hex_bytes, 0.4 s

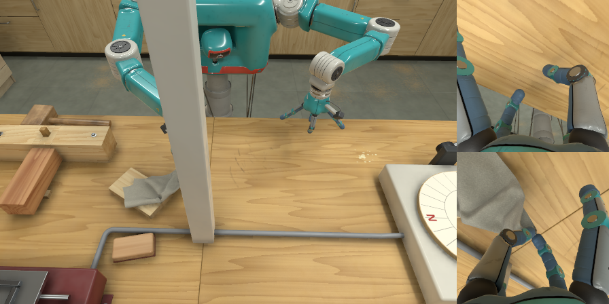R -125 706 552, -1 100 1, 100 1 5, 0, tips 0 -5 123, 75 0 122, 0 8 123, -84 0 118. L 267 663 690, 1 100 0, -25 0 -97, 38, tips 0 26 123, 96 0 109, 0 -26 123, -95 0 110. Camera 1642, 0 76 65, 100 0 0

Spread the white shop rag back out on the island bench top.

A28A958BD7F47F569FFFF800800800800800800800800800800800800800800800800800800B1A800800800800800800800800800800800800
